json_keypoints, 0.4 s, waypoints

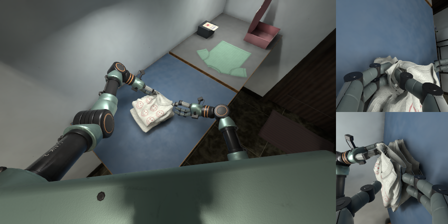R 484 -91 863, 44 83 -34, -10 -34 -94, 38, tips 0 -26 145, 12 25 147, -12 32 146. L 608 25 845, -10 -70 -71, -62 -52 59, 0, tips 0 8 143, 12 -7 145, -12 -9 145. Base. Camera 119 -7 1475, 49 -5 -87, -11 -99 0
{"right": {"points": [431.6, -190.6, 904.5, 487.0, -81.2, 890.4, 481.5, -100.7, 836.3], "thumb": [0.0, -26.1, 145.1], "index": [11.5, 25.1, 146.6], "middle": [-11.5, 32.4, 146.4]}, "left": {"points": [619.3, 108.9, 929.6, 601.6, 19.9, 850.4, 614.0, 30.2, 838.6], "thumb": [0.0, 8.3, 143.3], "index": [11.5, -7.3, 144.7], "middle": [-11.5, -9.0, 145.2]}, "base": [0.0, 0.0, 0.000]}

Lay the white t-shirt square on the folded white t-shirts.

{"right": {"points": [415.3, -221.8, 924.2, 470.9, -112.1, 911.2, 465.2, -132.1, 855.3], "thumb": [0.0, -28.9, 145.2], "index": [11.5, 27.9, 146.6], "middle": [-11.5, 28.2, 146.5]}, "left": {"points": [619.3, 108.7, 929.2, 601.7, 19.7, 850.0, 614.0, 30.1, 838.2], "thumb": [0.0, -11.2, 132.4], "index": [11.5, 6.7, 137.7], "middle": [-11.5, 7.1, 137.6]}, "base": [0.0, -0.1, 0.000]}
